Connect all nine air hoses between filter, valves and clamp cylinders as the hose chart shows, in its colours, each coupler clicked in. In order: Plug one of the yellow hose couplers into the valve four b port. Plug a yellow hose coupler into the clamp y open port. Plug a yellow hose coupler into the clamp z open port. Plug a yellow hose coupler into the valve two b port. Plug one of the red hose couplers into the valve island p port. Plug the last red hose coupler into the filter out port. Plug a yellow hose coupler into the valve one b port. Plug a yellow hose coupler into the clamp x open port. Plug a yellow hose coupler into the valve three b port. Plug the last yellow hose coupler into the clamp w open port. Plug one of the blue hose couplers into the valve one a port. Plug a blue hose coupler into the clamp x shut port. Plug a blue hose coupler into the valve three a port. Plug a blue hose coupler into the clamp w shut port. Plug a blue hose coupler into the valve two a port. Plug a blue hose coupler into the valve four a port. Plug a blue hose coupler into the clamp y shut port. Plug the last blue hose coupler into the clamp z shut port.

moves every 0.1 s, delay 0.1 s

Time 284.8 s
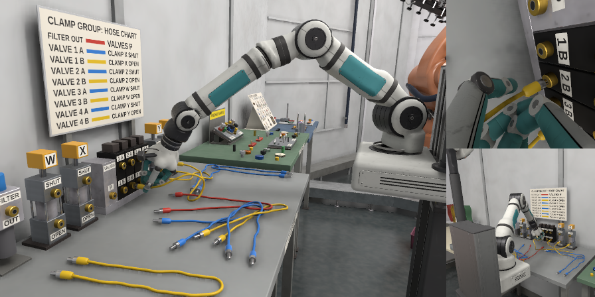C512 R441583498453587512498485599028t500480646i480507593m516521646r488516646l512504624e559476497

hold
hold
R502498500t500509500r505493500
Rt500511501
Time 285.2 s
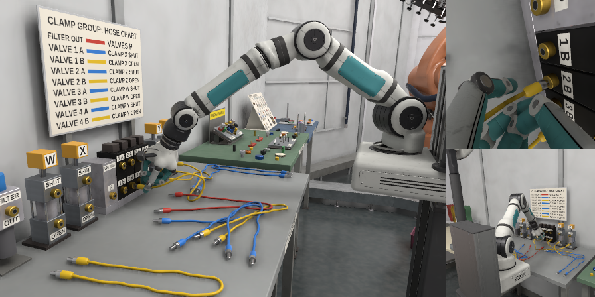C512 R441583498453587512497485599026t500482647i480507593m516521646r489515647l512504624e559476497

Rt500510500
Rr505493498
Rt500503499
hold
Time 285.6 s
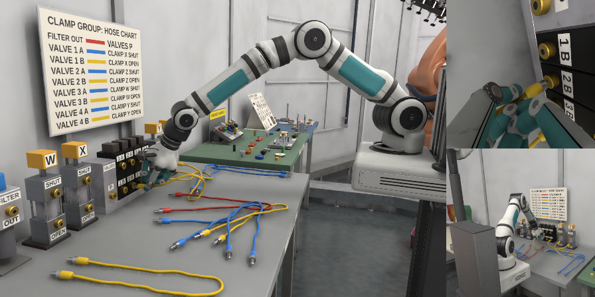C512 R441583498453587512497485599015t500490648i480507593m516521646r494508646l512504624e559476497

hold
hold
Rt500504497
Rt500505497
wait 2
R501499501
R500499501
R499499501
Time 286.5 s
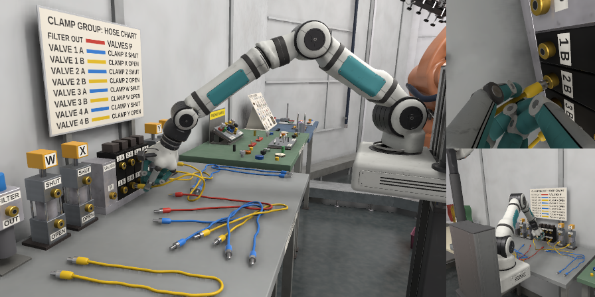C512 R441583499453587512497485599015t500489648i480507593m516521646r494507646l512504624e558476497

R498499501
R498498502
R497498503
R496498503
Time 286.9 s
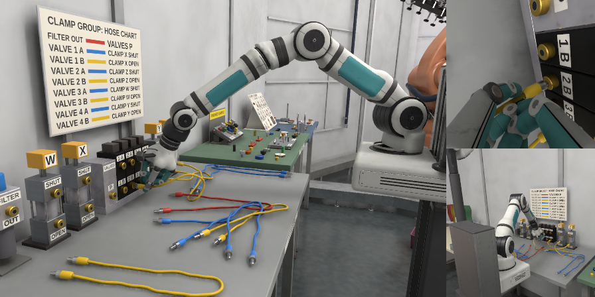C512 R441583499453588512497485599015t500489648i480507593m516521646r494507646l512504624e558477497

R496498502
R495498502
R495498503
R495498503
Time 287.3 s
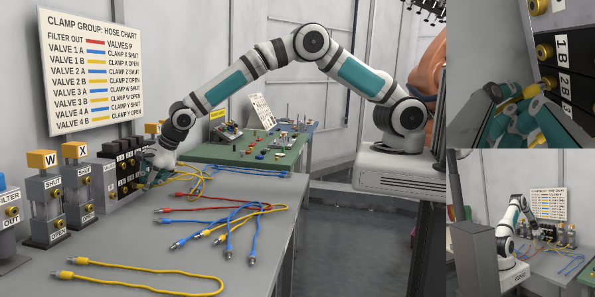C512 R440583499454588512497485599015t500488648i480507593m516521646r493506646l512504624e557478497

R494498503
R494498503t500510494
R494497504t500514491r508500499
R493497504t500517490r513501499
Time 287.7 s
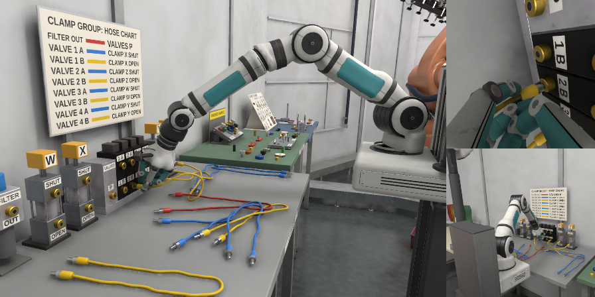C512 R439584499454588512497485599016t500488648i480507593m516521646r492505645l512504624e557479497

Rt500520488r515501498
R495498503t500523486r516501498
Rt500525484r516500497
Rt500526484r517499496
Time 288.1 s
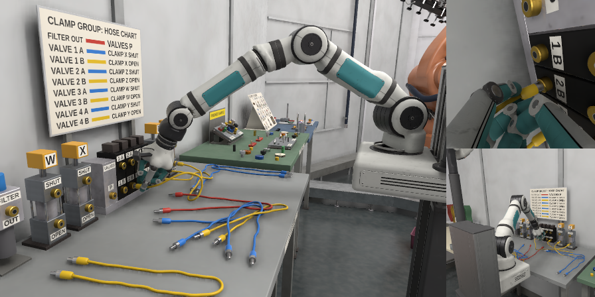C512 R438583500454588512497485599016t500488649i480507593m516521646r492505647l512504624e556479498

hold
hold
R497498502
R498498502
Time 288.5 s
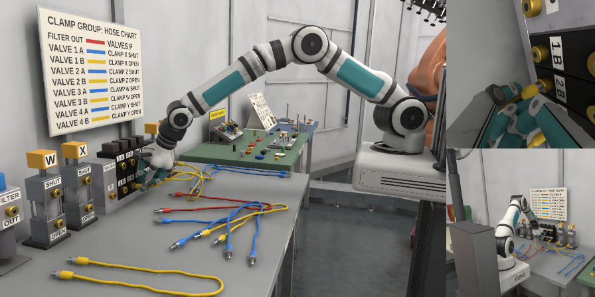C512 R438583499454588512497485599015t500489649i480507593m516521646r492506648l512504624e556479498

R499499501t500503497r506499497
R501499501t500500498r505499497
R502498501
R503498500t500506495r505500499
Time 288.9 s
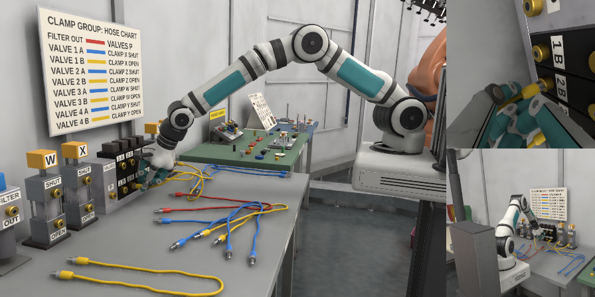C512 R439583500453588512497485599016t500487649i480507593m516521646r492505646l512504624e557478497

Rt500507496
hold
hold
Rt500506497
Rt500495499r498508501
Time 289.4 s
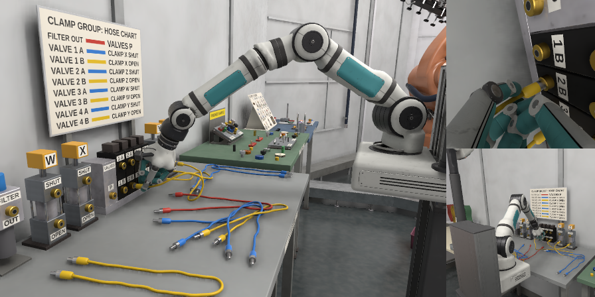C512 R439583499453587512497485599016t500488648i480507593m516521646r492505646l512504624e557477497

hold
Rt500496499r498507500
Rt500502497
hold
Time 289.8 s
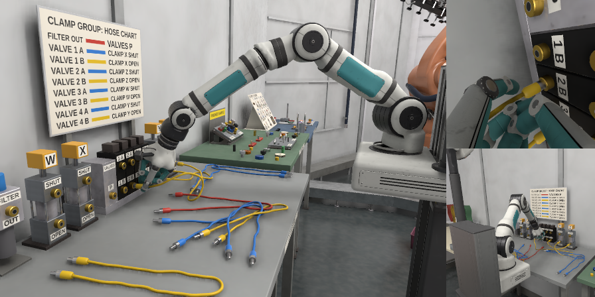C512 R439583499453587512497485599022t500484646i480507593m516521646r491513647l512504624e558477497

Rt500502498
hold
Rt500499501
Rt500498502
Rt500498502
Rt500498501
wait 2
R502497500
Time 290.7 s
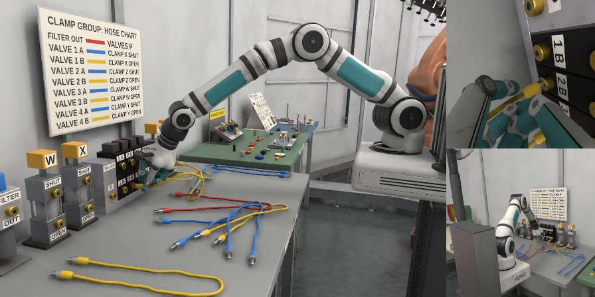C512 R439583499453587512497485599023t500484646i480507593m516521646r491513646l512504624e558477497

R502495500
R503492500
R503489500
R505486499
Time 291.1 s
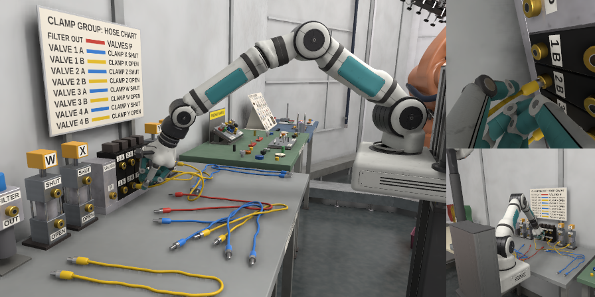C512 R440580499453587512497485599023t500484646i480507593m516521646r491513646l512504624e559476497

R507484499
R510482499
R514483499
R519485503500500499500
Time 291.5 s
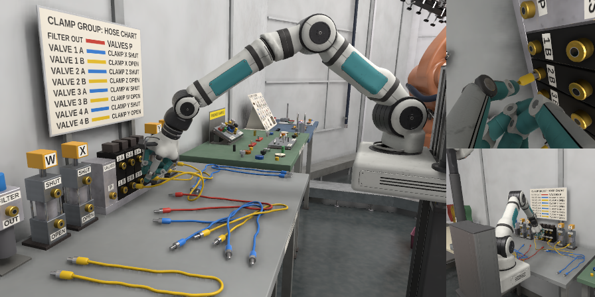C512 R444573498453587512497485599023t500484646i480507593m516521646r491513646l512504624e563470497

R524487508500500497500
R528491514499499496500
R531495517499499496500
R532500518499499496500
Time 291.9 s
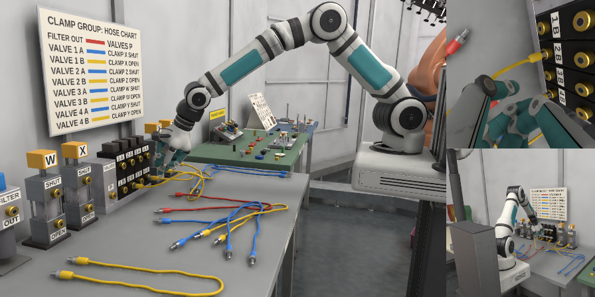C512 R454570502456589511496486599023t500484646i480507593m516521646r491513646l512504624e569464499

R531504515499499497500
R528510511499499497500
R524515506
R517518502
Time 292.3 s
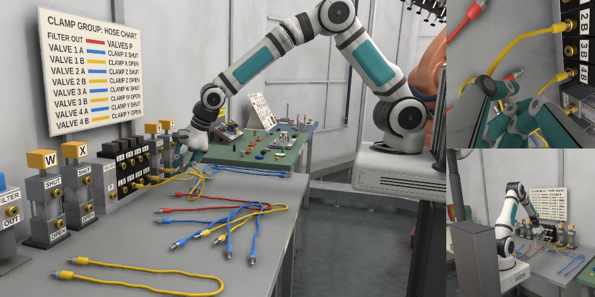C512 R468574508460591509494488599023t500484646i480507593m516521646r491513646l512504624e576458502

R512519500
R506518500
R501516501
R498513501
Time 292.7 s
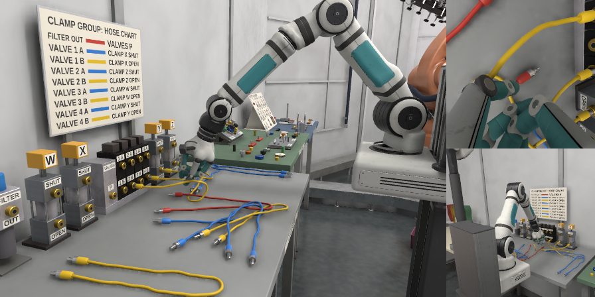C512 R470582508460591509494488599023t500484646i480507593m516521646r491513646l512504624e574459502

R498511501
R499507501
R500504501
hold
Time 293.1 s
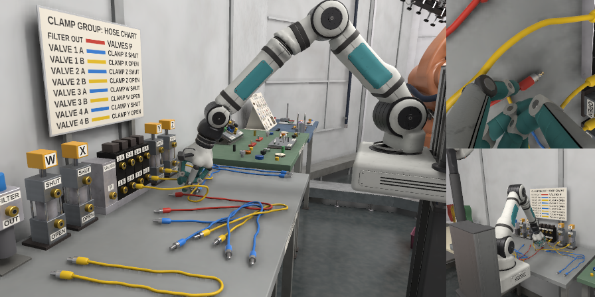C512 R469587508461591509494488599023t500484646i480507593m516521646r491513646l512504624e571462502

hold
hold
hold
hold
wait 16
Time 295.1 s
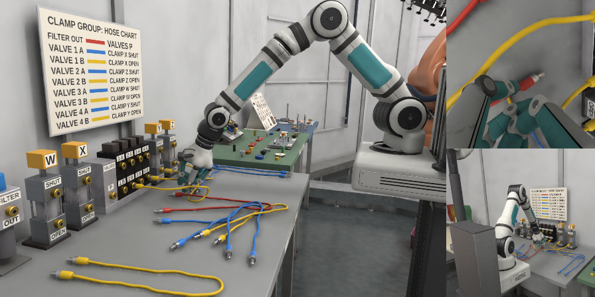C512 R469587508460591509494488599023t500484646i480507593m516521646r491513646l512504624e571462502

hold
hold
hold
R501501501500499501500
R501502502500498501500
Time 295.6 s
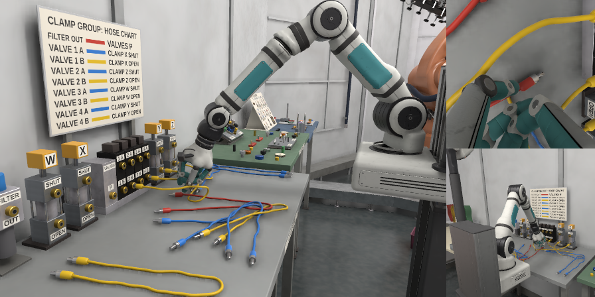C512 R469587508460591509493488599023t500484646i480507593m516521646r491513646l512504624e571462502

R502504503501497502500
R502505504501495503500
R501505504501495504500
R501505504501495504500
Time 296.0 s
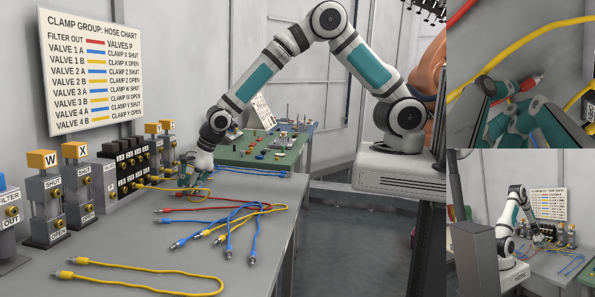C512 R469589509457590507488486598023t500484646i480507593m516521646r491513646l512504624e570463503

R502505503500496503500
R501505502
R501505501
R501504500
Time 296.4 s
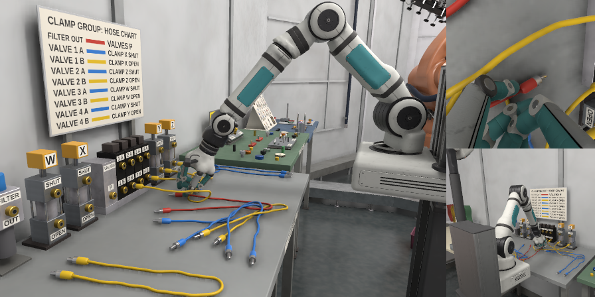C512 R469592510453588506484486598023t500484646i480507593m516521646r491513646l512504624e569463504

R501502500
R501501501
R501500501500499500500
hold
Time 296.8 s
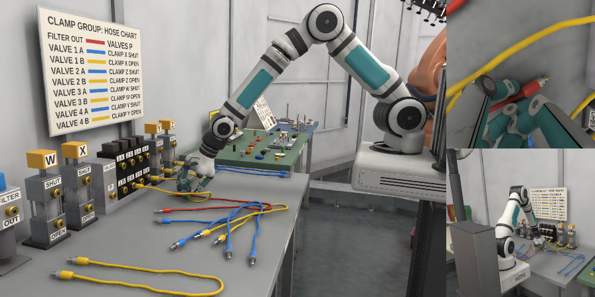C512 R469593510453588506484486598023t500484646i480507593m516521646r491513646l512504624e569464504

Rt500501500
Rt500502499
Rt500501500r505493499
Rt500511500
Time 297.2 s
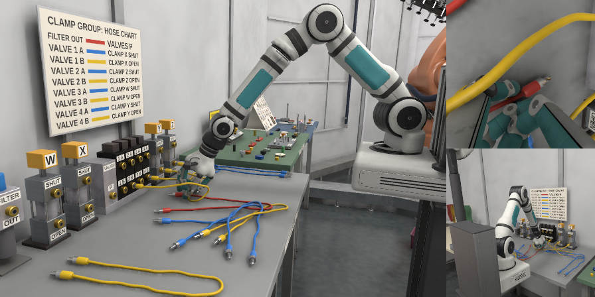C512 R469593510454588505484486598022t500485646i480507593m516521646r491513646l512504624e569464504

Rt500510500r504493499
Rt500511499r505492497
Rt500515495r504493497
Rt500517491r503493496
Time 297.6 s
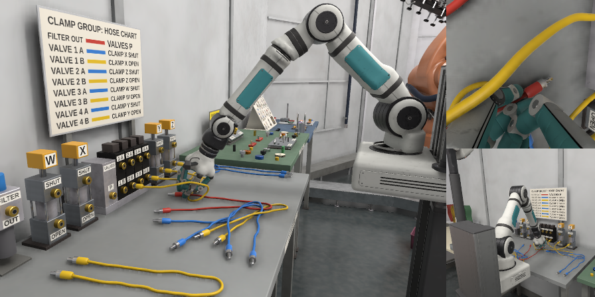C512 R469593510453588505484486598014t500492648i480507593m516521646r495510648l512504624e569464504

Rt500516490r503493496
Rt500504497
Rt500494501
Rt500486503
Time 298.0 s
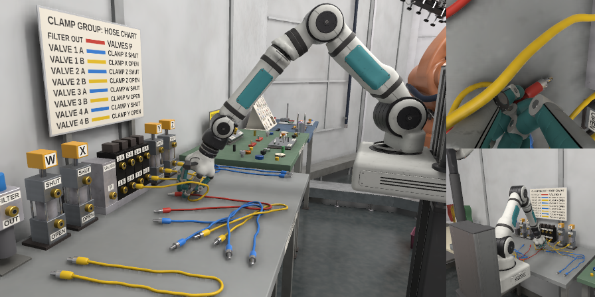C512 R469593510453588505484486598014t500493648i480507593m516521646r495511647l512504624e569464504

Rt500485503
Rt500485503
Rt500491501
Rt500501498
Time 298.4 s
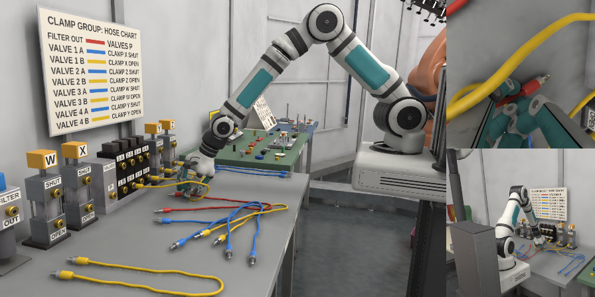C512 R469592510453588505484486598016t500483649i480507593m516521646r497504645l512504624e569464504

Rt500513493
R502498500t500524487
R501495501t500527484
R501492502t500519489
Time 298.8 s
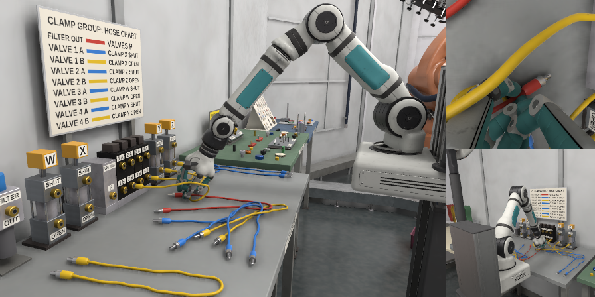C512 R469593510454588505484486598013t500489646i480507593m516521646r498506645l512504624e569464504

R502490502t500510495
R503489503t500505497
R504488505t500504498
R504488507
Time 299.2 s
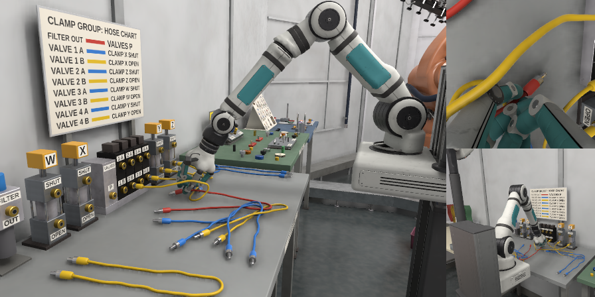C512 R469589511453588505484486598013t500491647i480507593m516521646r498508645l512504624e572461505

R503491506
hold
hold
hold
